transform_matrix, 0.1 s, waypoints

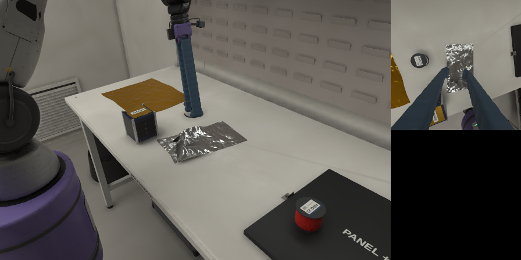R 625 110 120, -4 -20 -98, -34 -92 20, 64. Camera 64 -709 626, 48 70 -52, 80 -60 -6
matrix: 0.938 -0.344 -0.043 0.625 -0.346 -0.918 -0.195 0.110 0.027 0.198 -0.980 0.120; gripper: 0.064

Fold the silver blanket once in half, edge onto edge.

matrix: 0.779 -0.623 -0.065 0.629 -0.625 -0.765 -0.155 0.081 0.047 0.161 -0.986 0.110; gripper: 0.070
